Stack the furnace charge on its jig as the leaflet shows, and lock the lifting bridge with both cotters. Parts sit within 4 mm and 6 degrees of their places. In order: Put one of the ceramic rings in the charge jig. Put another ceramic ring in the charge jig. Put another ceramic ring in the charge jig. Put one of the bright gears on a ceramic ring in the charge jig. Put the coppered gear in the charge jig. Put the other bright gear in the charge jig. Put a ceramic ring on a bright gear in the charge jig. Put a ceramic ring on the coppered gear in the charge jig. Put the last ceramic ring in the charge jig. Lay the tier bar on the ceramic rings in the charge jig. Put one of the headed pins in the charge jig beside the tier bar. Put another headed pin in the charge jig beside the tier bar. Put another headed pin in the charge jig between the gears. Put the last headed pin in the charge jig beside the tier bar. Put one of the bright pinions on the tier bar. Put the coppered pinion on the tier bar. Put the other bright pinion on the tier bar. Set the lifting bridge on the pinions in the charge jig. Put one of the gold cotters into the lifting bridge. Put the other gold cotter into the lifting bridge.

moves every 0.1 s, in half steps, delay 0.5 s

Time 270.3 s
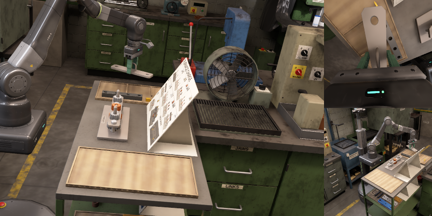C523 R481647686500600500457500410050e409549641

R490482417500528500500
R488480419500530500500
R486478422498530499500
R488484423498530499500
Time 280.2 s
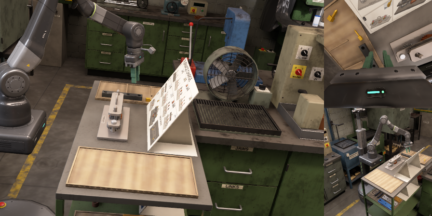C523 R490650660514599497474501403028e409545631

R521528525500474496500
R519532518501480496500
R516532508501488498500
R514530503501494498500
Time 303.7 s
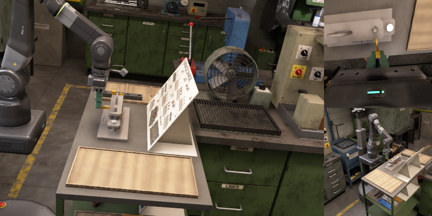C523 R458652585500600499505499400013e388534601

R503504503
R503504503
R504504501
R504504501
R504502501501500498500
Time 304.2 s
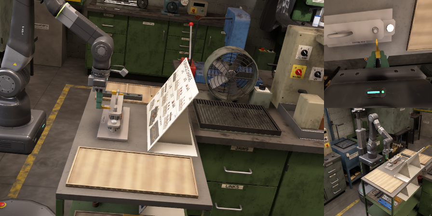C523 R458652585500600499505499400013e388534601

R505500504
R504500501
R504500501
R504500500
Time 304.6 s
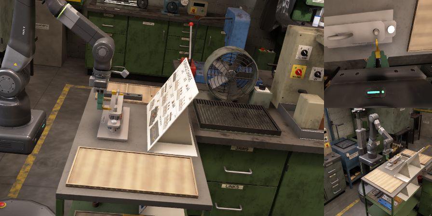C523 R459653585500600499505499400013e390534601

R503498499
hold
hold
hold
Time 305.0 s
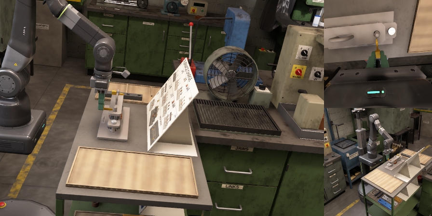C523 R460653585501600499505499400013e391535601

R500500500
hold
R501500498
R501498498
R501498498
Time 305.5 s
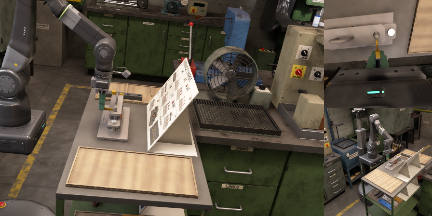C523 R461653585501600499505499400013e391535601

R503500499
R502500501
R504498501
hold
hold
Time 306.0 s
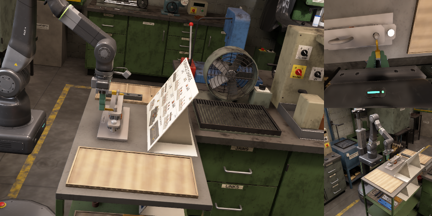C523 R461653585501600500505499400013e391535601

hold
R499500502
R501500503
R504498501
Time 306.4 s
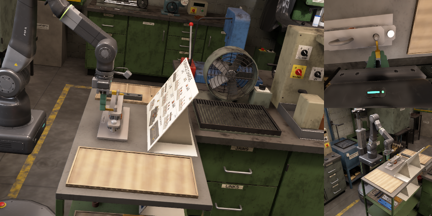C523 R462653585501600499505499400013e392535601

R506498500
R508498501
R510500502
R510500502
R510498502
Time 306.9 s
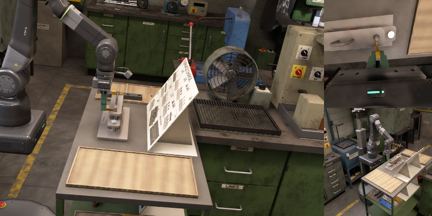C523 R463653585501600499505499400013e393535601

R510498502
R510498502
R510500502
R511500500
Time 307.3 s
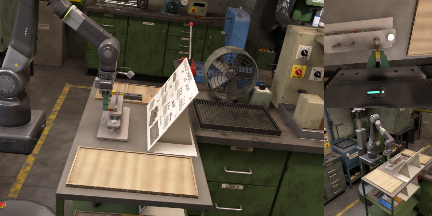C523 R465653585501600499505499400013e394536601

R508500501
R506500500
R506498500
R506498500
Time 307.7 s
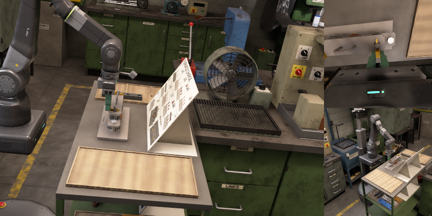C523 R467653585501600499505499400013e396536601

R504498501
R506498502
hold
hold
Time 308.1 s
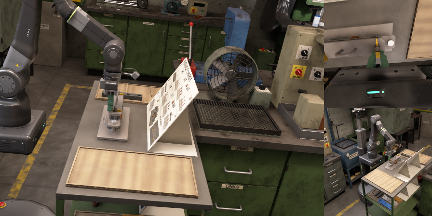C523 R469653585501600499505499400013e398537601

R506500502501500498519
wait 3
R502500501
hold
R498496499
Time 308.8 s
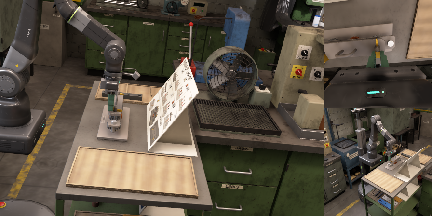C523 R469653585500600500505500400013e399537601

R498492499
R496486500
R494476500
R487466500500500500505
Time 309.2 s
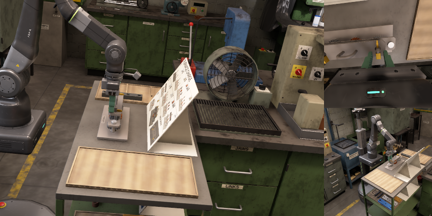C523 R470654586501600500505500400032e399537601

R480456503
R467450507500500500512
R455452511501500498500
R441456515500500496507
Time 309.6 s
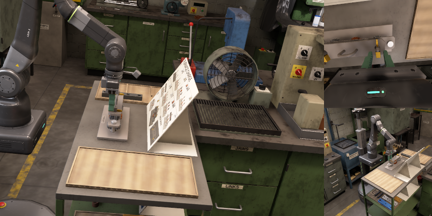C523 R470650586501600500505500400032e397536601

R429460519500500496500
R421466522500500494505
R420472521501500492500
R427476518502500494500
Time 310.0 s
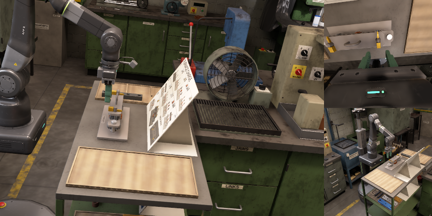C523 R463641587502600500505500400044e384533601

R441480515501500496500
R460486511501500496504
R475492505
R486496503500500500500
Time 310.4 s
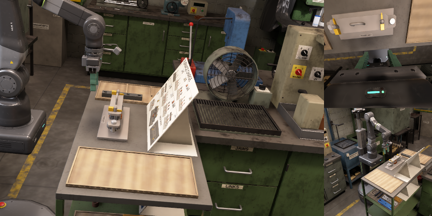C523 R447633591507600500505499400056e361532600

hold
hold
hold
hold
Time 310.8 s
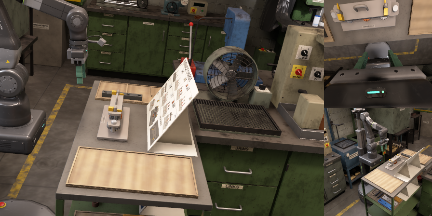C523 R437630594511599501505500400060e346534598

hold
R502500501
hold
hold
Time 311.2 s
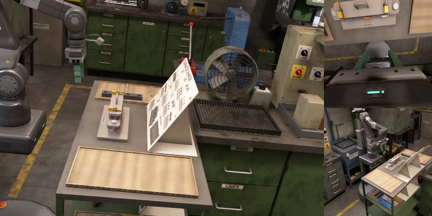C523 R436629594510599500505500400060e346534598

hold
hold
hold
hold
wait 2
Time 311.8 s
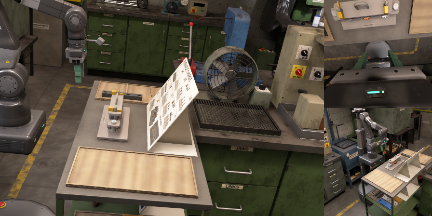C523 R437629594510599500505500400060e346534598

hold
hold
hold
hold
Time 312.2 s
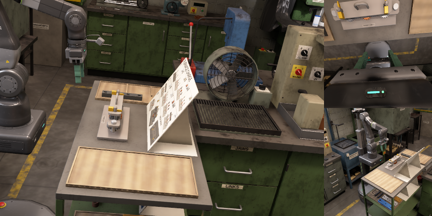C523 R437629594510599500505500400060e346534598

hold
hold
hold
hold
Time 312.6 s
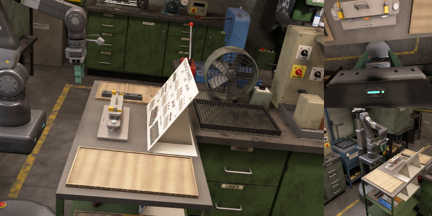C523 R437629594510599500505500400060e346534598

done
